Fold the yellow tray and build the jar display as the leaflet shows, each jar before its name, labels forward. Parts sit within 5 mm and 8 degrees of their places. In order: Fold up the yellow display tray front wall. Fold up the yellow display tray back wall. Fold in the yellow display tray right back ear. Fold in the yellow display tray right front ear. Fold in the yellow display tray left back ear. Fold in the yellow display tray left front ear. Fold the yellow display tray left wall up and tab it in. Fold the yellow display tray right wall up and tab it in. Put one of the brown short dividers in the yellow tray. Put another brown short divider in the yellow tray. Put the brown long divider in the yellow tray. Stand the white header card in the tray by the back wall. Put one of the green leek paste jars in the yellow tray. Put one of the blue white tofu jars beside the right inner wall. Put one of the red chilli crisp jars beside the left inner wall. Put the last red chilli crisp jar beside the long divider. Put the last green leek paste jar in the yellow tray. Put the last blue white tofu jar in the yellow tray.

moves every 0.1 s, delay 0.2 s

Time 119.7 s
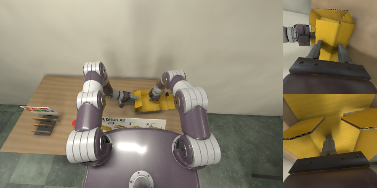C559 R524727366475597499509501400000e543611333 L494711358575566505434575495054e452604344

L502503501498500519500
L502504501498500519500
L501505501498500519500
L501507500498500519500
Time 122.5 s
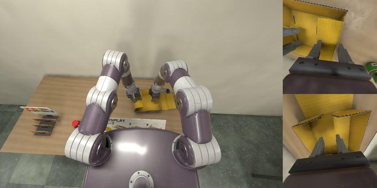C560 R527712363490599499507500400055e538592331 L495710360520598500402520493054e477588338

R524493498500500495500
R525498498500500496500
R521501498500500497500
R515504499
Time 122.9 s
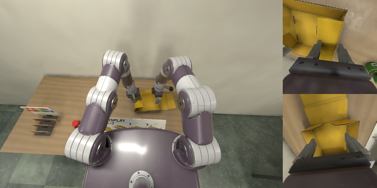C560 R536707363498600500507500400094e542588330 L495710359520598500402520493054e477588338

R509506500
R505504500500500499500
hold
hold
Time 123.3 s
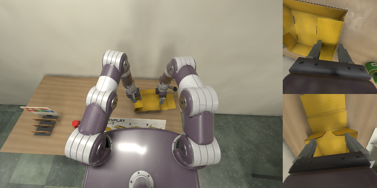C560 R542709363499600499507499400094e545590331 L494710359520598500402520493054e477588338

hold
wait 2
R499499500
hold
R499500499
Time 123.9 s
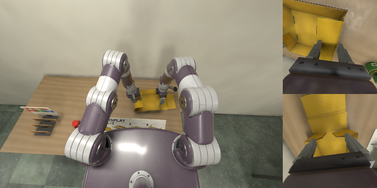C560 R542709362500600499507499400094e544590331 L494710359520598500402520493054e477588338

hold
hold
R500500499
R500501499
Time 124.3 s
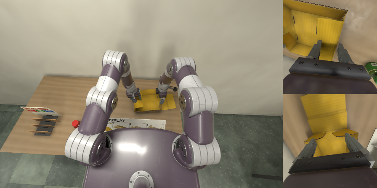C560 R542710363500600499507499400094e544590331 L494710359520598500402520493054e477588338

R500502499
R500502499
R500501499
R500501499
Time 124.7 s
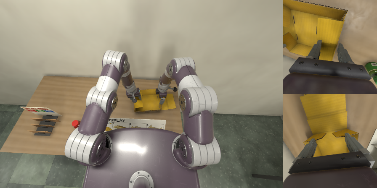C560 R542711363500600499507499400094e544591331 L494710359520598500402520493054e477588338

R500502500
hold
hold
R499502499
hold
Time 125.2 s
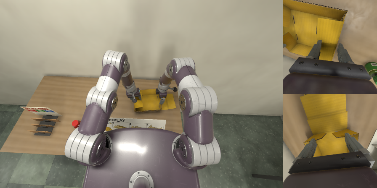C559 R542711363500600500507500400094e545591332 L494711360519598500402519493054e477588338

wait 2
L499501498500500498500
L500500498501500493500
L500500498501500489500
L499500498501500487500
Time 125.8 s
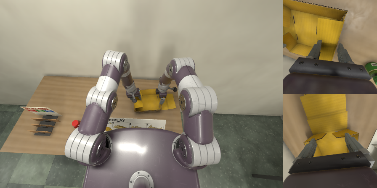C559 R542711363500600500507500400094e544591332 L494711360522598501403522493053e475588338

L497501498501500488500
R500502499 L497501499501500489500
L497501499501500490500
L497501500501500490500
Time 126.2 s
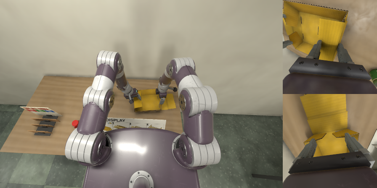C560 R542711363500600500507500400094e545591332 L494711359539592502408539493054e468591341

L497500500500500490500
L497500500500500491500
L497500499501500491500
L498500499
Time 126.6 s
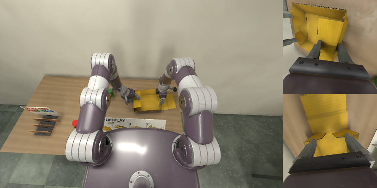C559 R542711363500600500507500400094e545591332 L493711360553585503415553494054e460595342

L499499499500500498500
hold
hold
hold
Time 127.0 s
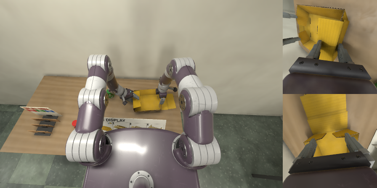C560 R542711363500600500507500400094e545591332 L492711359558581504419558494053e458596342

hold
hold
L501499498
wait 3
R500503499
R500504499
hold
hold
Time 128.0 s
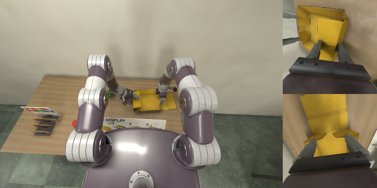C559 R542711363500600500507500400093e545591332 L492711359558581504419558494054e458596342

hold
R500506498500500500487
R500507498
hold
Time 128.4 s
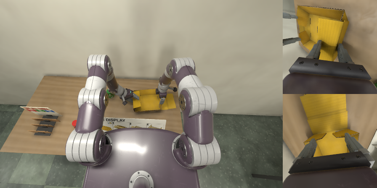C559 R542711363500600501507501400088e545591332 L492711359558581504419558494054e458596342

R500505498499499500500
hold
hold
hold
R500506498499500500486
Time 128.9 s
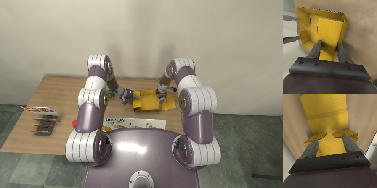C559 R542711363501600500507500400080e544592332 L492711359558581504419558494053e458596343

R500508498
hold
hold
hold
R500507499499500501490
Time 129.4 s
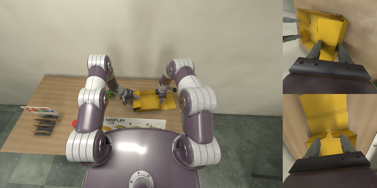C559 R542712363501600500507500400065e544592332 L492711359558581504419558494054e458596343

R500509499
hold
hold
hold
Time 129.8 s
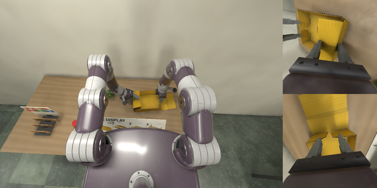C559 R542713364500600500507500400053e545593333 L492711360558581504419558494054e458596343

R500508498499499500488
R500509497
R500506497500500500500
hold
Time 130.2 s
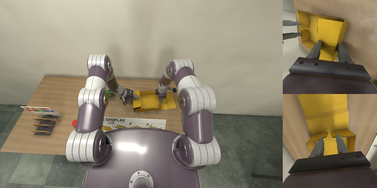C559 R542713363500600500507500400040e544594332 L492711359558581503419558494054e458596343

hold
L501500499500500501500
L501501500500500506500
L502502500499500511500
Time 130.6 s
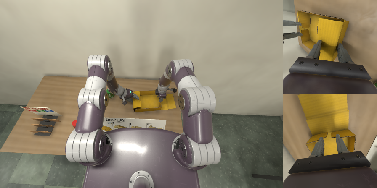C559 R542714363501600500507500400040e544594332 L492711359558581503419558494053e458596342

L503503499499500514500
L503504499499500515500
L503504499499500515500
L503503499498500516500
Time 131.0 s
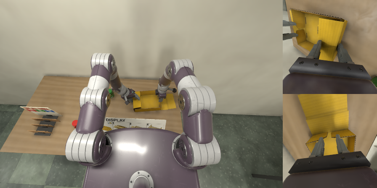C559 R542714363500600500507500400040e544594332 L493712359544590503410544494053e467592341

L502504498498500516500
L502505498499501516500
L502505499499501516500
L501505500499500515500
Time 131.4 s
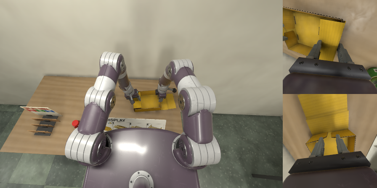C559 R542714363500600500507500400040e544594332 L494714359522597500403522493053e477591339

L500504500500500513500
L500502500500500509500
hold
hold
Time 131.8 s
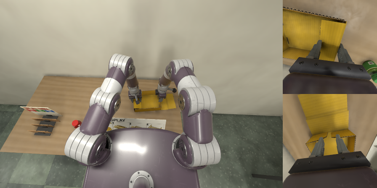C559 R541713363500600500507500400040e544594332 L494716359503600500400503494053e485593337

hold
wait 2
L499500500
hold
hold
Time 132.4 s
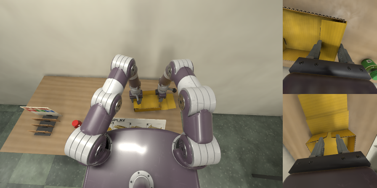C559 R542713363500600500507500400040e544594332 L494716359501600499400501493053e485593337

hold
L499501500500500500497
L498502500500500501500
L497504500500500502500
L498505500500500501497
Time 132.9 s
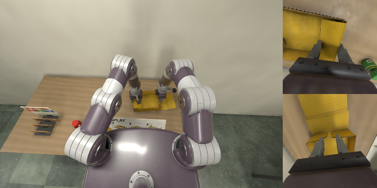C559 R542713363500600500507500400040e544594332 L493716359501600499400501493051e485593337

L498505500
L497505500500500500497
L497506500
R500500500500500500500 L501500500500500500497
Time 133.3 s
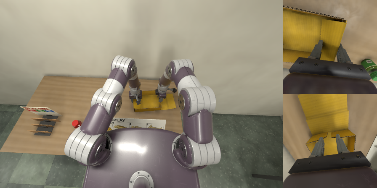C559 R542714363500600500507500400040e544594333 L493717360500600499400500493045e484594338

hold
L501500500500500500497
hold
L500500499500500500497
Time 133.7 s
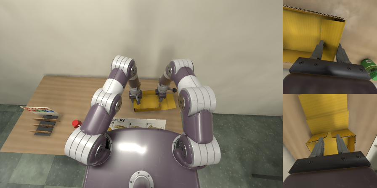C560 R542713363500600500507500400041e544593332 L493717359499600499400499493039e485594337

hold
L500500499500500500497
L501501499
R500503499
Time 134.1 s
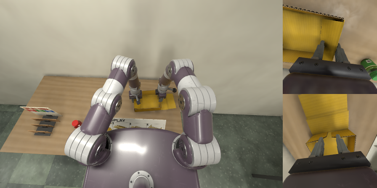C560 R542713363500600501507501400041e544593332 L492717359499600499400499493034e485594337

R499505499
hold
R500505498
L501501499500500500504
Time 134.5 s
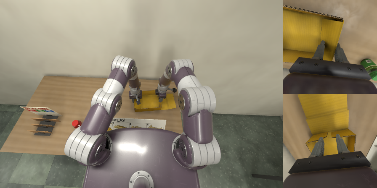C559 R541713363501600501507501400040e544594332 L493717360499600499400499493035e485594337

hold
hold
L500500499500500500497
hold
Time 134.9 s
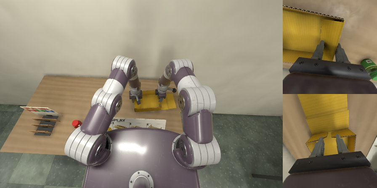C559 R541713363501600501507501400040e544594332 L493717359499600499400499493039e485594337

hold
hold
L498501500
L496501501501500499500
L495502502
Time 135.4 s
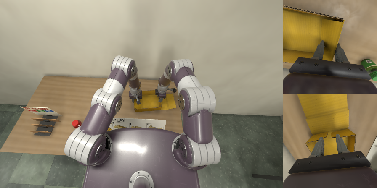C559 R541713363501600501507501400040e544593332 L493717359499600499400499493036e485594337

L496503501
L497503500
L497503500
hold
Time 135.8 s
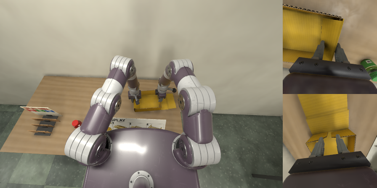C559 R541713363501600501507501400040e544594332 L491718360500600500400500493036e483595338

hold
L499500500500501500497
hold
L498500499500500501497
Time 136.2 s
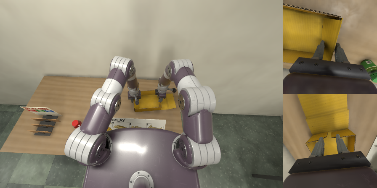C559 R541713363500600501507501400040e544594332 L491719360500600500400500493036e483596338

L497500499500500501497
L496500499500500500497
L495500499500500500497
L495500499500500501497
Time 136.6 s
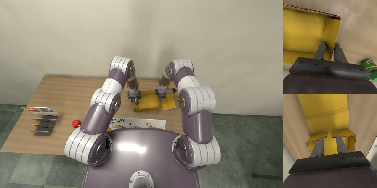C559 R541713363500600501507501400040e544594332 L490719360500600500400500493030e482596338

L496499499500500501497
L496499498500500500497
L496499498500500500497
L497499499499500501497
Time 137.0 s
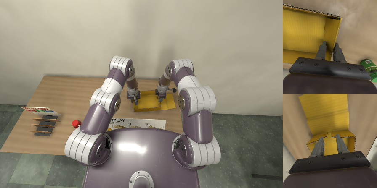C560 R541713363500600501507501400040e544594332 L489719360500600500400500493025e482595338

L498499499499500501497
hold
L499500499500500500497
L499500499500500500497
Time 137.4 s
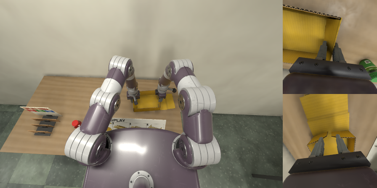C560 R541714363500600501507501400041e544594332 L489719360500600500400500493023e481595338

L499499499500500501497
L499499499500500501497
L499500499500500501497
L499500499500500501497
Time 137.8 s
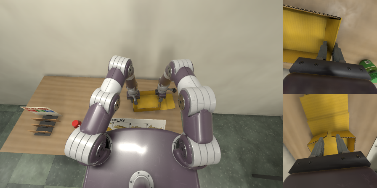C560 R541714363500600501507501400041e544594332 L489719360501600500400501493021e481595338

hold
L499499499500501501497
L499500499500501501495
L499500499500500502504
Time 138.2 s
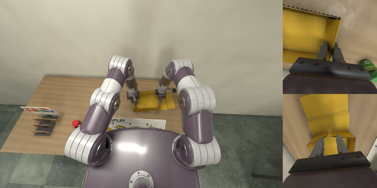C560 R541714363500600501507501400041e544594332 L489719360500600500400500493021e481595338

L499501499500500504500
L499501499499500505500
L499501499499500506504
L499500499499501506500
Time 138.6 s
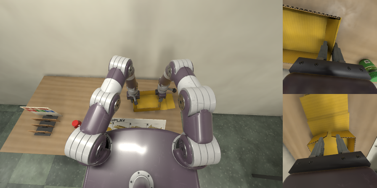C560 R541714363501600501507501400041e544594332 L488719360498600500400498493020e482596338

L499500499499501506500
L499501499499501507500
L499501499499501507500
L499501499499500506500
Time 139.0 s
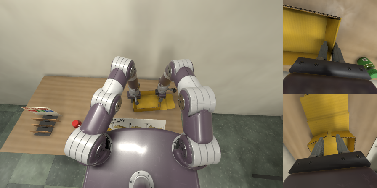C560 R541714363500600501507501400041e544594332 L488719360492600500401492493020e485596337

L499501499499500506500
L499501499499501505500
hold
hold
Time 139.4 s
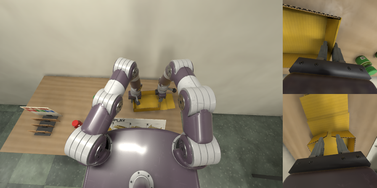C559 R541714363501600501507501400040e544594332 L487719360485599499401485493020e487597337

hold
hold
L500500499500500502500
hold
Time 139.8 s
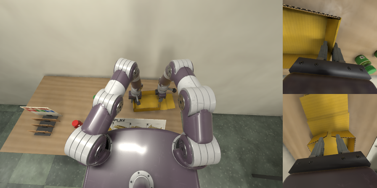C559 R541714363501600501507501400040e544594332 L487719360485599499401484493019e487597337

hold
hold
hold
L500501499500500502504
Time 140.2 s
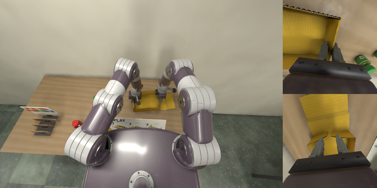C560 R541714363501600501507501400040e544594332 L487719360484599499402484493019e487597336

hold
L500501499500501504500
L499501499499501506500
L499501499499500506500
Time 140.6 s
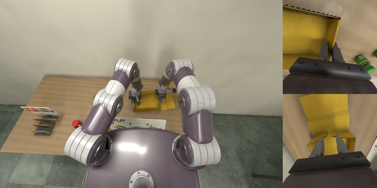C559 R541714363501600501507501400040e544594332 L487719360483599499402483493018e488598336

L499501499499500506500
L499501499499501507500
L499501499499501507500
L499501499499501507500
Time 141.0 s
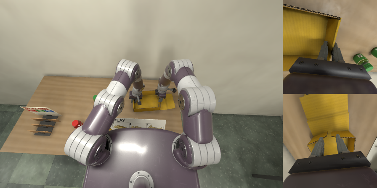C559 R541714363501600501507501400040e544594332 L487719360477597499403477493018e490599336

L499501499499500506500
L499500499499500506500
hold
hold
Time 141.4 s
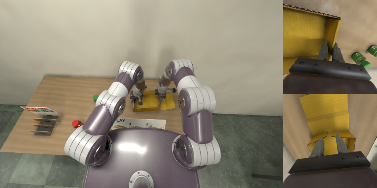C559 R541714363501600501507501400040e544594332 L486719360470595498405470493019e492601335

L500500499500501503500
hold
R500503498
L500500499
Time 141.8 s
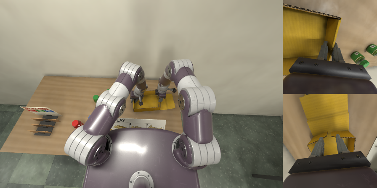C560 R541714363501600501507501400040e544594332 L486719360468595498406468493019e492601335

hold
hold
hold
hold
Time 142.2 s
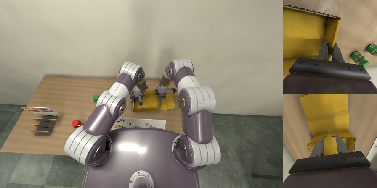C560 R541714363501600501507501400040e544594332 L486719359468595498406468493018e492601334

hold
hold
hold
hold
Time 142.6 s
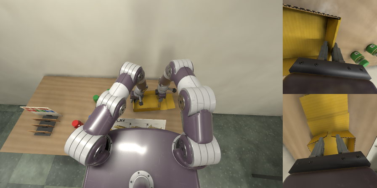C560 R541714363501600501507501400040e544594332 L486719359468595498406468493018e492601334

L500501499500500503500
L499501499499500505500
L498502499499500507500
L498502499499501507500
